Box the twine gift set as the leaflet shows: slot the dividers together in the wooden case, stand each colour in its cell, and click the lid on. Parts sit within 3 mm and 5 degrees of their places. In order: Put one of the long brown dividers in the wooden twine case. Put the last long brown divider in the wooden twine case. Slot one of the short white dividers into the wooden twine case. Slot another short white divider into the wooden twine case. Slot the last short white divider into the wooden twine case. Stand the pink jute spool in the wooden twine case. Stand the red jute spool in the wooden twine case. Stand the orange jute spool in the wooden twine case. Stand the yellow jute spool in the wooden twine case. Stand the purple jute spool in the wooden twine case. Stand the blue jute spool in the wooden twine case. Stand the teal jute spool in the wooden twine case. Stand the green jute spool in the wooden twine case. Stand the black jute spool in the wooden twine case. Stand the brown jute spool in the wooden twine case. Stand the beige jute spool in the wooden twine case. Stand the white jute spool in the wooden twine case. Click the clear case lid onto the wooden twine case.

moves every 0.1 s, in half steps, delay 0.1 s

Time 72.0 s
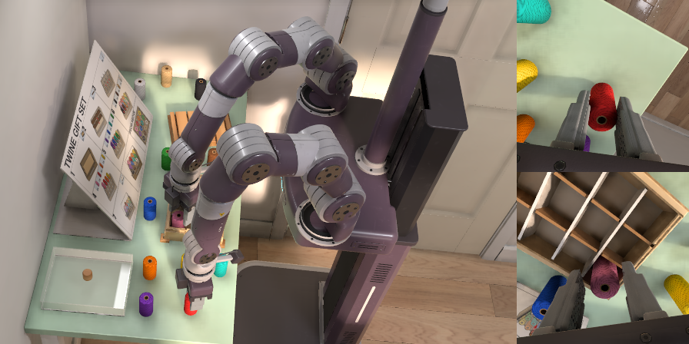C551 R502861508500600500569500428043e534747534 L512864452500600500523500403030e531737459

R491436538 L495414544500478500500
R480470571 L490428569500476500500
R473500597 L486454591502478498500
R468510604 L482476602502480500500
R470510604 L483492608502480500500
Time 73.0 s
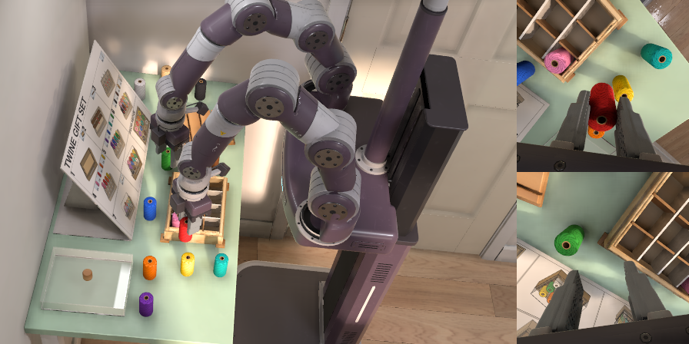C551 R490854547501600499569499427045e528741558 L505847491500600499554499416030e538727486

R473508599 L485502605502486500500
R474508593502502502500 L487504597504486499500
R481506575 L491508575504486501500
R488504551 L495516546502488502500
R495502527 L498516523502492502500
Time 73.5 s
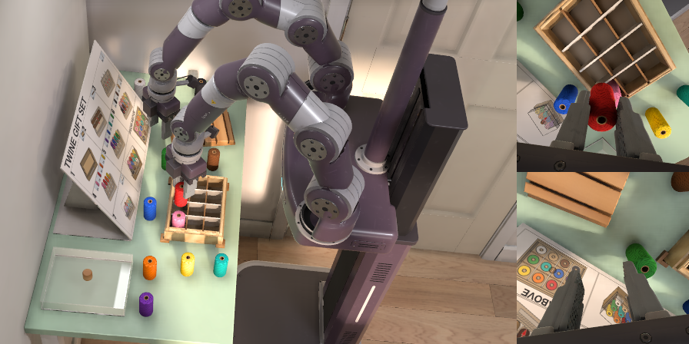C551 R483857572500600499568499427045e523744573 L501848517500600499566499425030e535732501

R498500511 L501508506502496500500
L502500500
hold
hold
hold
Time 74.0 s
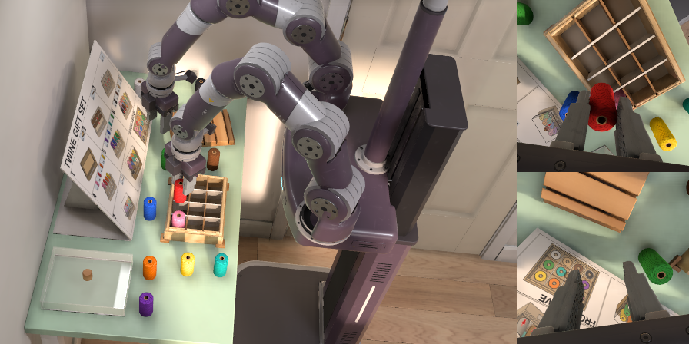C551 R482857574500600500568500427045e523744574 L501850518500600500568500426030e534733501

hold
R502498498 L502500498
hold
R502498498
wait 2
L504510497
L505524495
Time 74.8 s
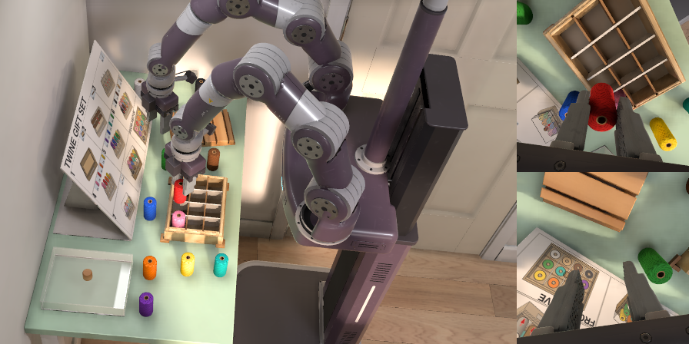C551 R482857574500600500568500427045e523744573 L501851518500600500568500426030e534734501

L505544495
L502556498
L502560500
L502552500
L502536500
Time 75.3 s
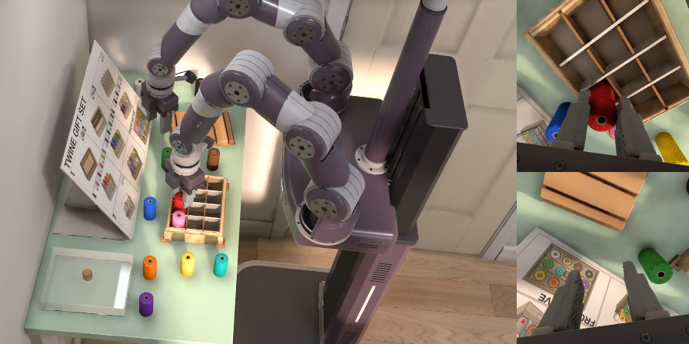C551 R482857574500600500568500427045e523744573 L501864518501600500568499427030e527743505

L502522500500500502515
L502508500500500502513
hold
hold
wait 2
L502474498
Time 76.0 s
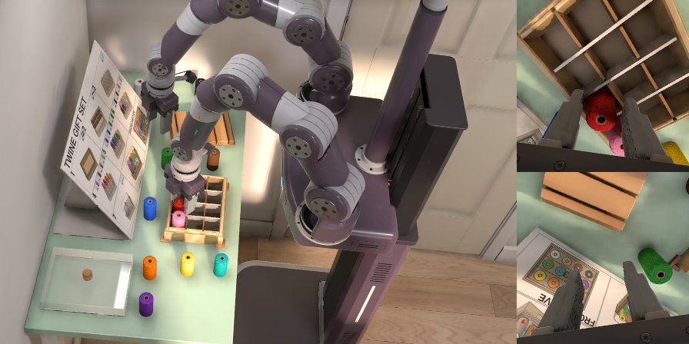C551 R482857574500600500568500427045e523744573 L501867518500600500568500427043e525745505

L501450494500500500505
L493442475
L483452448
L475474419
R500498498 L468494400
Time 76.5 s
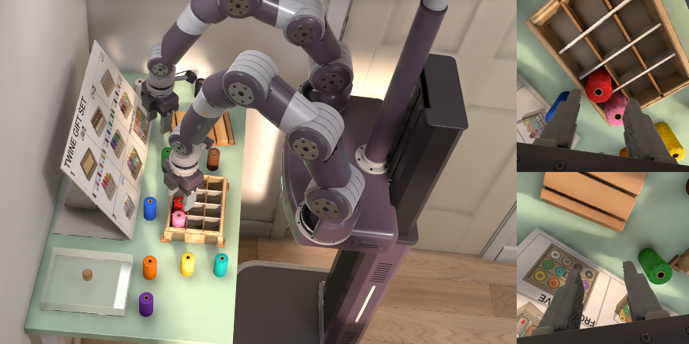C551 R482857574500600500568500427045e523744574 L500857513500600500568501426048e529738500

L464506391
L464508391498500500503
L466510395
L470512400498500500494
L476514421
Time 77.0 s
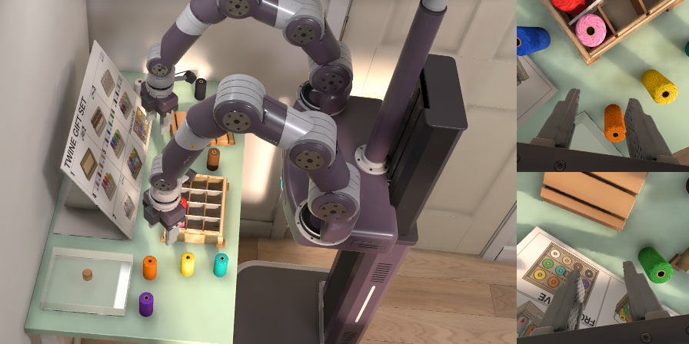C551 R482857574500600500568500427045e523744574 L489858484500600501568501426051e522740480

L483514448
L493510475
hold
hold
hold
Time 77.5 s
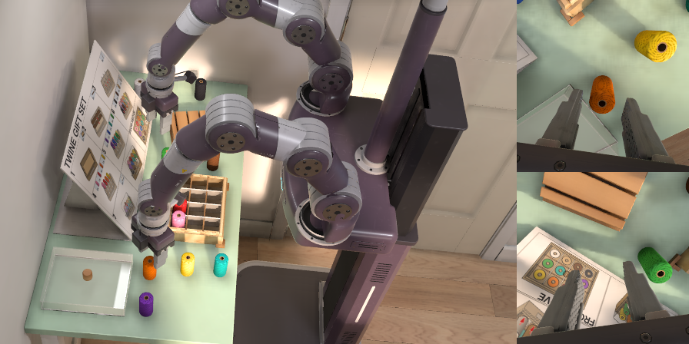C551 R482857573500600500568500427045e523744573 L486861475500600501568500426045e520742476

L502498500
hold
hold
L502514500
L502530500
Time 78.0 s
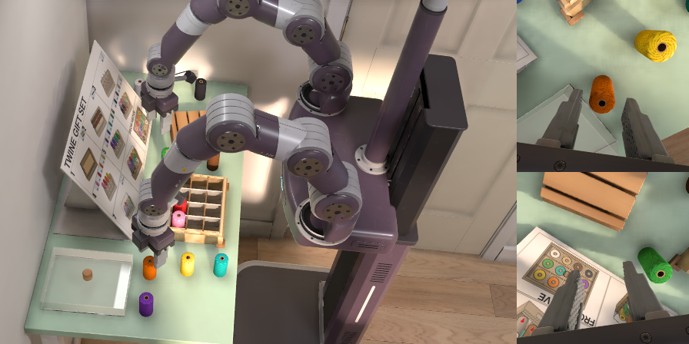C551 R482857573500600500568500427045e523744573 L486861475500600500568500426045e520742476

L500536500
L500532500
L502518500
hold
hold
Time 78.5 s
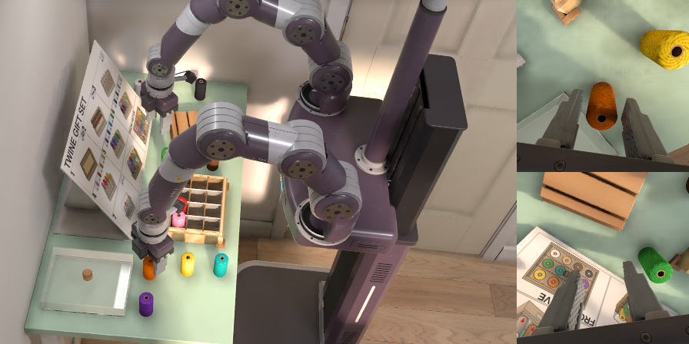C551 R482857573500600500568500427045e523744573 L486869475500600500568500426045e517748475

L502498502500500500460
L502500500500500500460
L502500500500500500469
hold
L502496500
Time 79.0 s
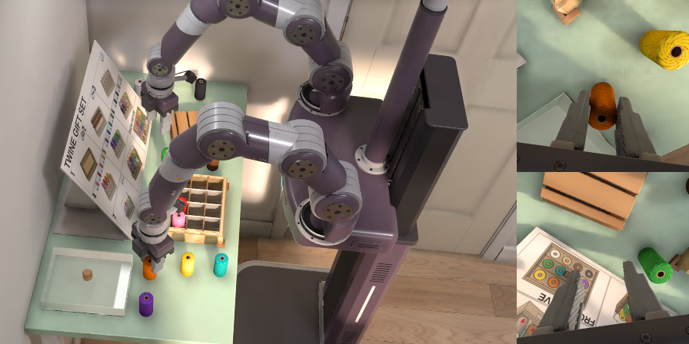C551 R482857574500600500568500427045e523744573 L486868475500600500568500426030e517748475

L502478500
L501454504
L505428513
L510414529
L519420551
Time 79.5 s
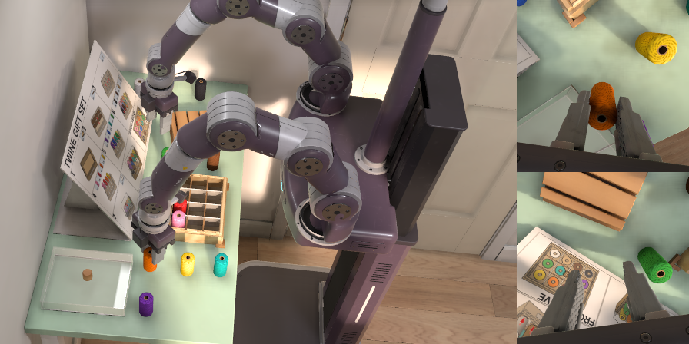C551 R482857573500600500568500427045e523744573 L486858476500600500568500426030e521742476

L523438575
L527464591
L530482600
L531494602
L531498602
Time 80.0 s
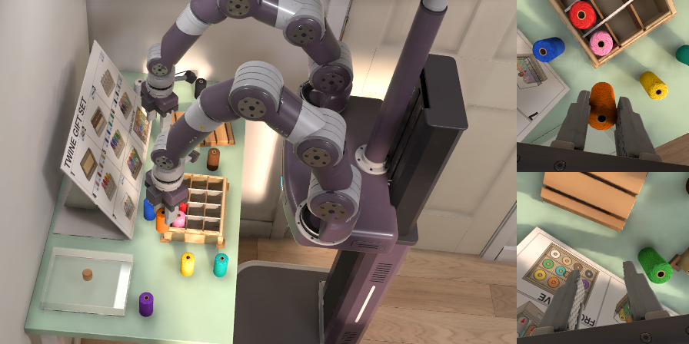C551 R482857574500600500568500427045e523744573 L493847500500600499568499427030e532732490

L531500602
L531500602
L530502596
L527506584
L520512557
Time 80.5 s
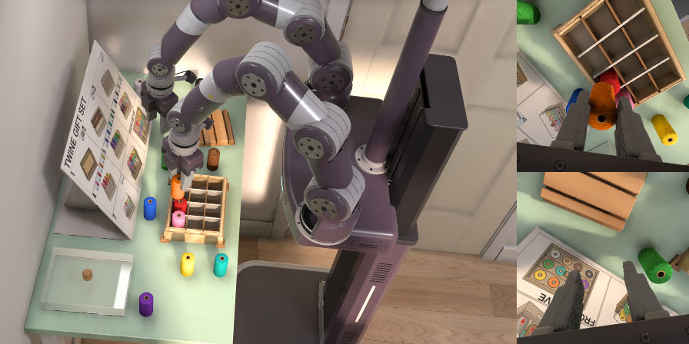C551 R482857574500600500568500427045e523744573 L500847522500600499568499427030e535733501

L512514530
L506512511
L503504504
hold
hold
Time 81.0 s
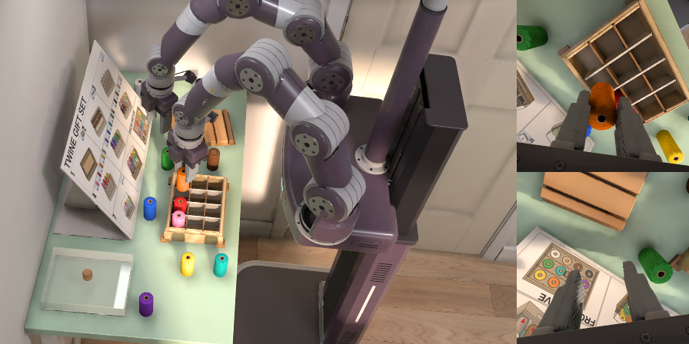C551 R482857574500600500568500427045e523744573 L502850528500600500568500426030e535735507

L500510500
L500524500
L500544498
L502558498
L502560500
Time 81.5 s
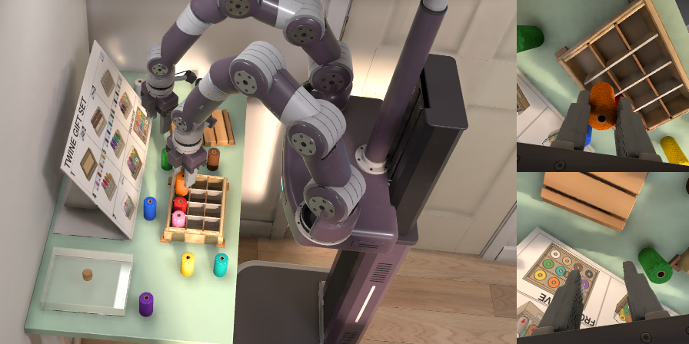C551 R482857574500600500568500427045e523744573 L501858528501600500568499426030e531741509

L502550500
L502534500
L502522498500500502514
hold
hold
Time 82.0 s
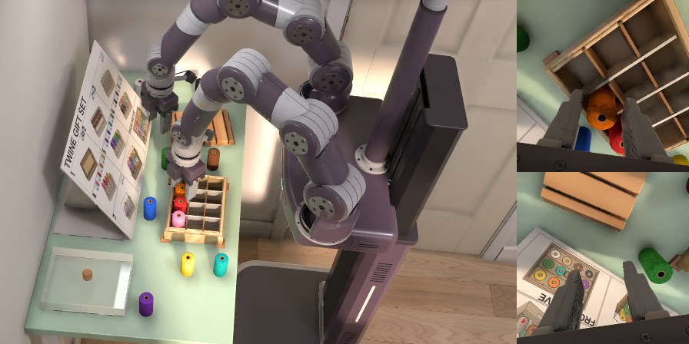C551 R482857574500600500568500427045e523744573 L501867528500600500568500427044e527747511

hold
hold
L502498500
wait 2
L502472500500500500505
L503450493
L508450460500500500497
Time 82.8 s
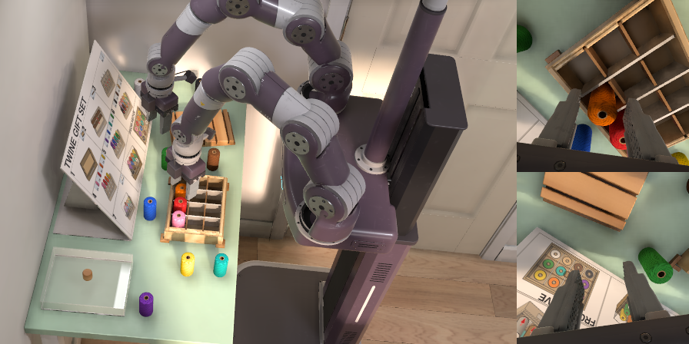C551 R482857574500600500568500427045e523744573 L501862528500600500568500426049e529743510

L513468422
L516486397
L516496387
L517502382
Re502500500 L517502384e488488431
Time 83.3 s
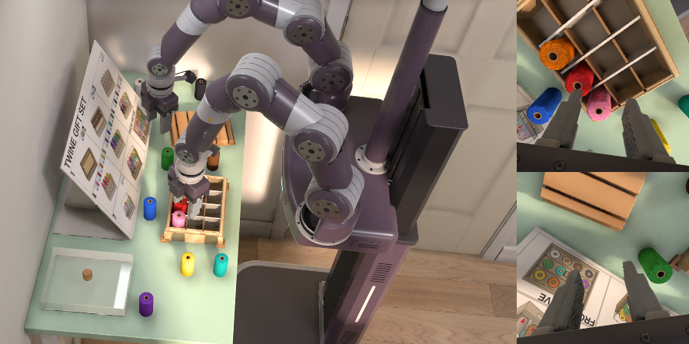C551 R482857574500600500568500427045e523744573 L504858503500600501568501426046e530736494

L520504386
L519506392
L515510415
L511512443
L506508470
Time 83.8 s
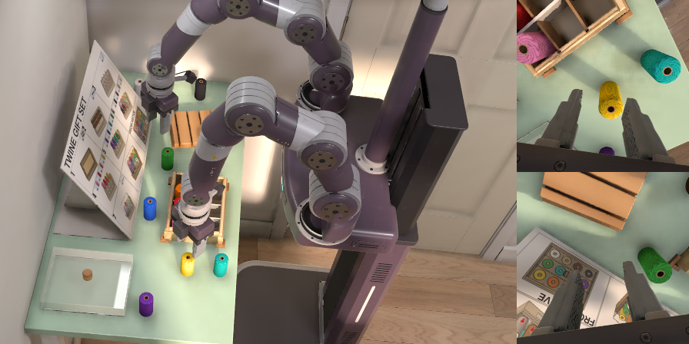C551 R482857573500600500568500427045e523744574 L508860480500600501568501426046e528736479

hold
hold
L502500500
L502502500
L502516498
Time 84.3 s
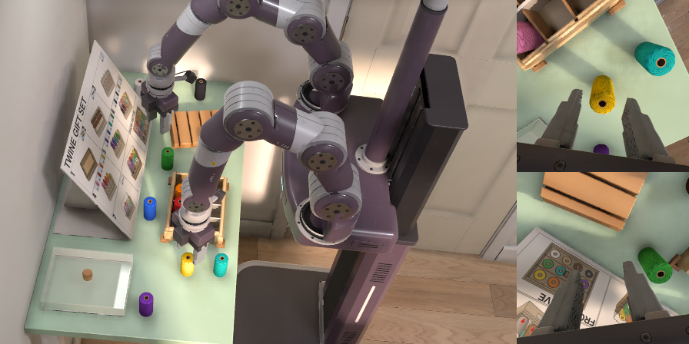C551 R482857574500600500568500427045e523744573 L508861479500600500568500427046e528736478

L502530498
L502536498
L502532500
L504518499
hold
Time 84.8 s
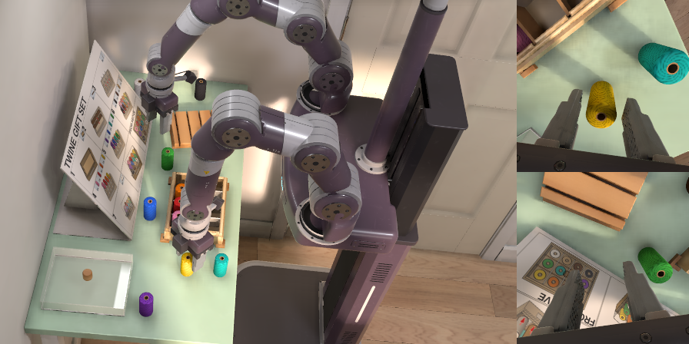C551 R482857573500600500568500427045e523744573 L508869478500600500568500427046e523742478

L500498500
L500498502500500500460
L500500502500500500460
L502498500500500500468
hold
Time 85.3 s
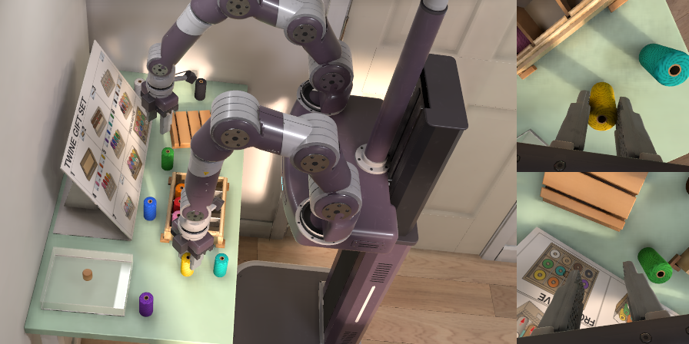C551 R482857574500600500568500427045e523744573 L508869479500600500568500427030e523743478

L502496500
L502476502
L501450504
L501424516
L499410533
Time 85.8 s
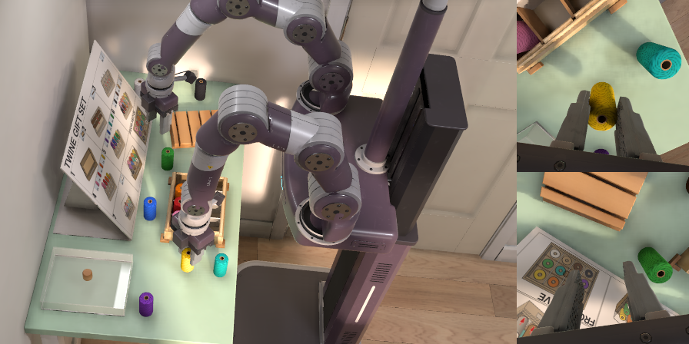C551 R482857573500600500568500427045e523744573 L508860480500600500568500427030e529735479

L496420562
L493442587
L490468602
L489486608
L490496612
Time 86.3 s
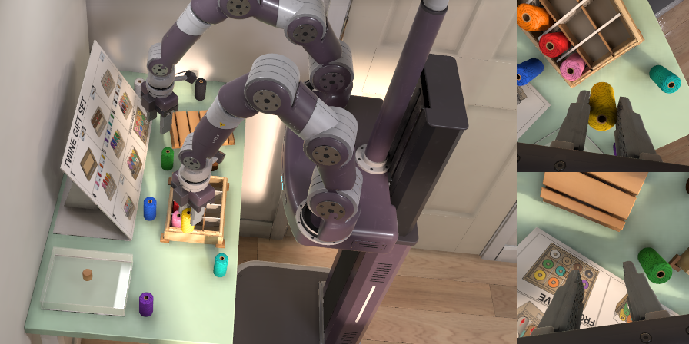C551 R482857574500600500568500427045e523744573 L506847501500600499568499427030e537728491

L492498614
L492498614
L490500612
L491502606
L493506595
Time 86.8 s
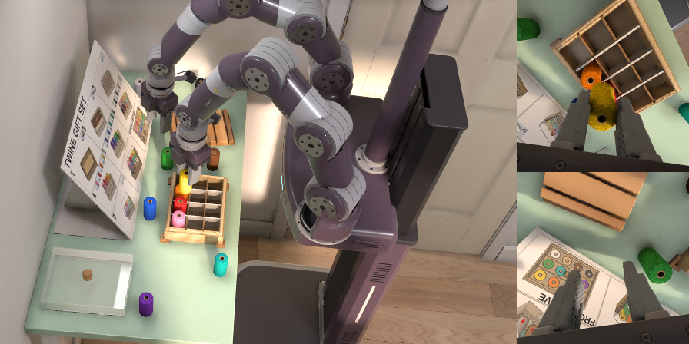C551 R482857574500600500568500427045e523744573 L503847529500600499568499427030e537733507

L495512566
L499516537
L501512514
hold
hold
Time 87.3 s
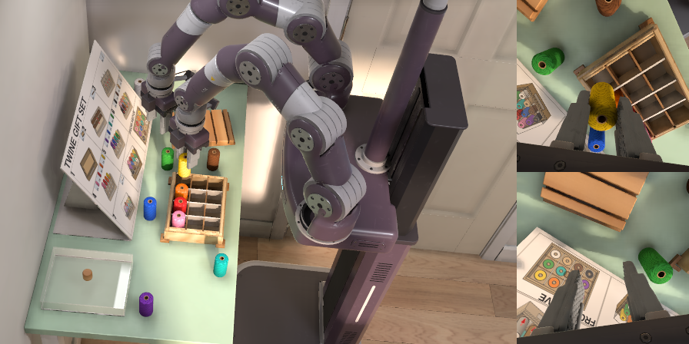C551 R482857574500600500568500427045e523744573 L502850539500600500568500427030e535737513

hold
L502510498
L502524498
L502544498
L500558498
L502560498
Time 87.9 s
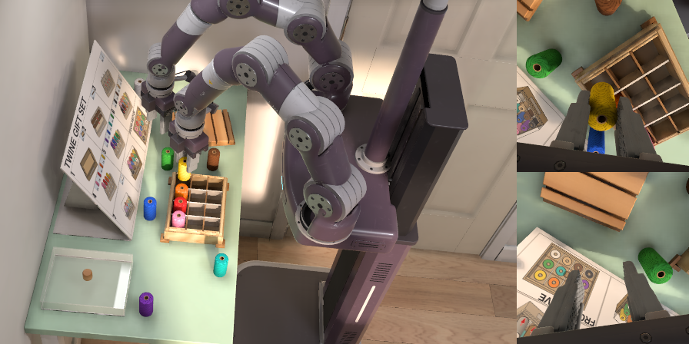C551 R482857574500600500568500427045e523744573 L502857538501600499568499427030e532743515

L502552500
L502536500
L502520500502500502514
L502508498
L502500498
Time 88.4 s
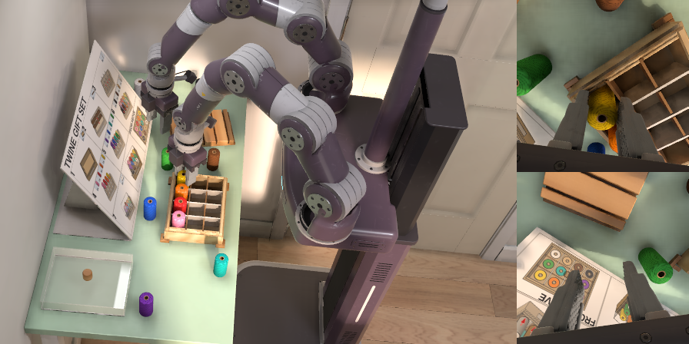C551 R482857574500600500568500427045e523744573 L502867539500600500568500427044e529748517

hold
hold
hold
L502472498500500500504
L500450490
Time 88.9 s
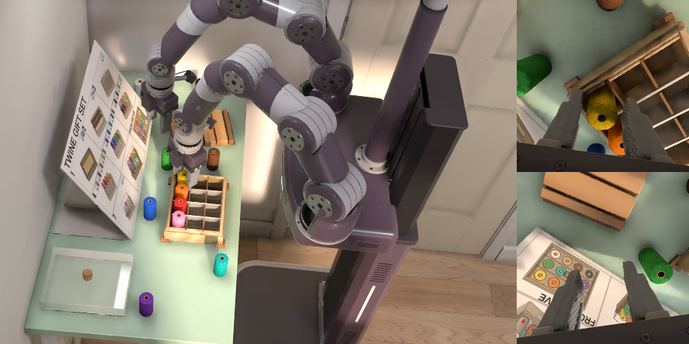C551 R482857574500600500568500427045e523744573 L502865538500600500568500427048e529747517

L495454454500500500497
L488474411
L481488387
L480496382498500500500
L482498381
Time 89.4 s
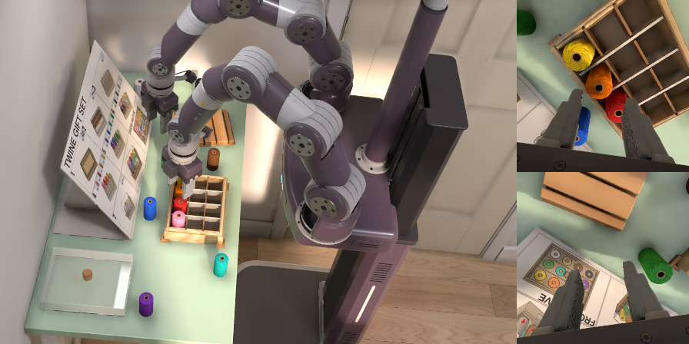C551 R482857574500600500568500427045e523744573 L498859518500600501568501427045e528740503

L484498381
L482498381
L482500381
L480500380
L480498380
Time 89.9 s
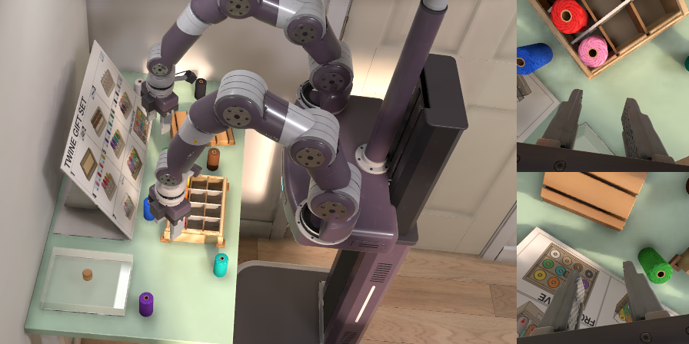C551 R482857574500600500568500427045e523744574 L494859491500600501568501426045e525739488

L482498381
L482498381
L482500383
L484502391
L487508415
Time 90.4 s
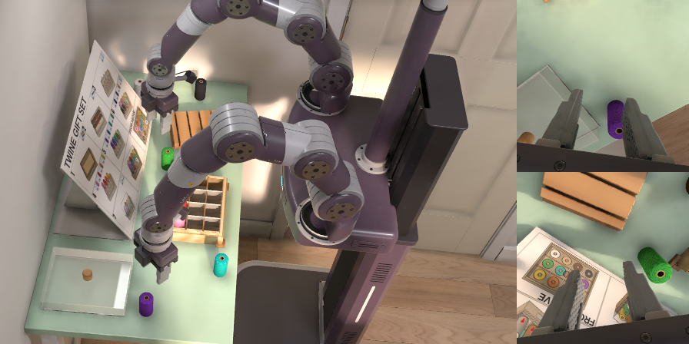C551 R482857573500600500568500427045e523744574 L488859461500600502568501427045e523740468

L492510442
L496508470
hold
hold
hold
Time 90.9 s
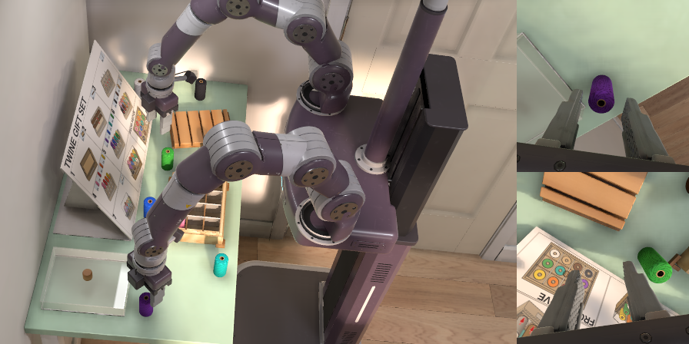C551 R482857573500600500568500427045e523744573 L486861451500600501568500427045e522744461

hold
L502514502
L500530502
L500536502
L502530500
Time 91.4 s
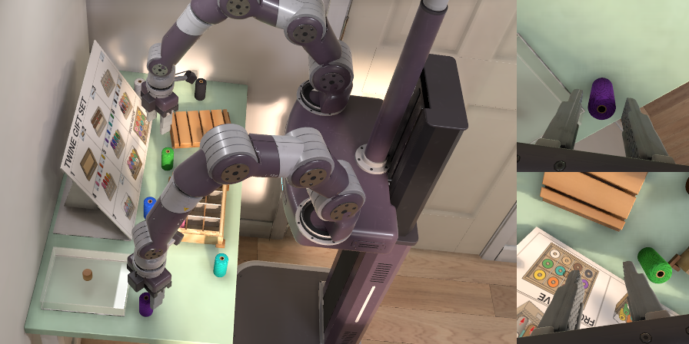C551 R482857573500600500568500427045e523744573 L486866451500600501568500427045e519748460

L502518500
hold
hold
L502496502498500500460
L502498502500500500460
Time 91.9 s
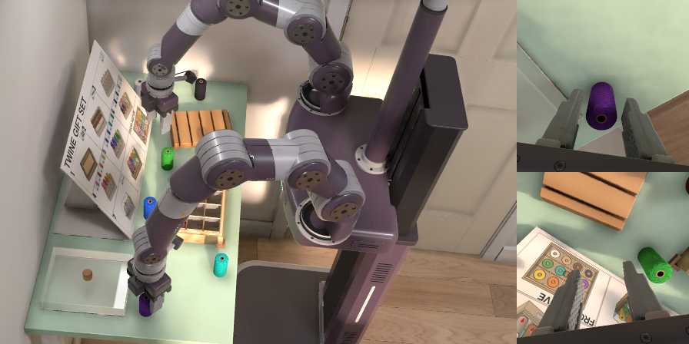C551 R482857573500600500568500427045e523744573 L486868451500600500568500427040e518749460

L502498502500500500460
hold
L502494500
L502474502
L503450504
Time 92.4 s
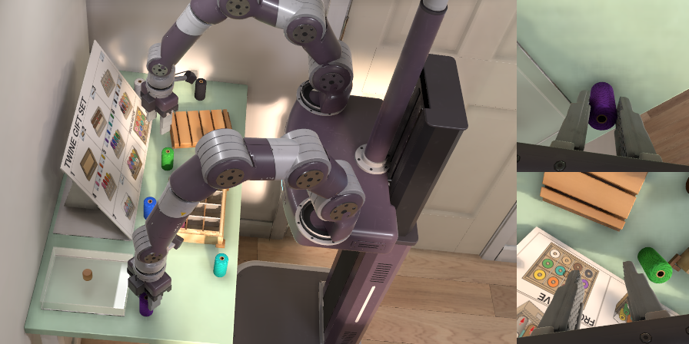C551 R482857573500600500568500427045e523744573 L486867451500600500568500427030e519748460

L507424517
L517410533
L528420560
L537444580
L542468596
